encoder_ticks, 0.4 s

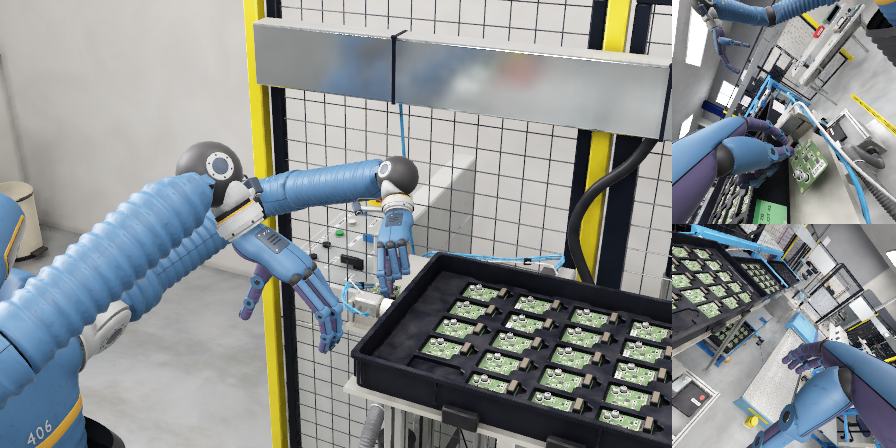R joints 131 23 -83 90 -88 98 -113, 633 25 253, 0 0 -100, 100 0 0, 116, tips 15 -27 139, 23 111 142, 6 111 142, -11 111 137. L joints -28 96 53 101 139 -74 -61, 578 531 30, 26 -21 -94, -21 94 -27, 0, tips 24 -71 137, 25 -93 143, 7 -34 81, -9 -31 70. Torso joints 374. Camera 1153 -809 885, -42 79 -44, 89 46 -2
3538,2314,1102,3077,1048,3158,768,116,15,-27,139,23,111,142,6,111,142,-11,111,137,1724,3136,2656,3201,3625,1212,1351,0,24,-71,137,25,-93,143,7,-34,81,-9,-31,70,374

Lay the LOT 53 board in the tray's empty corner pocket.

3537,2314,1101,3078,1047,3158,768,116,15,-27,139,23,111,142,6,111,142,-11,111,137,1737,3176,2692,3158,3650,1174,1378,0,24,-73,136,24,-88,144,7,-35,81,-9,-31,70,374
